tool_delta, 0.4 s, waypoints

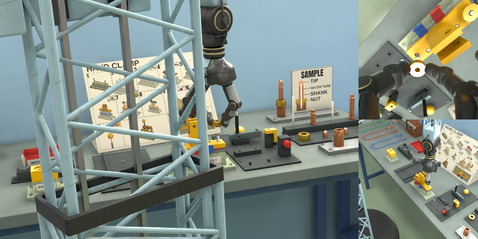R 74 446 1524, -1 100 2, -85 -2 53, 21, tips 0 -24 175, 30 96 176, 0 20 178, -30 97 176. Camera 585, -2 28 96, 100 7 0

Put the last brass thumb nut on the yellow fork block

R501500519500501499485t500514495i500499501m500480492r500500500
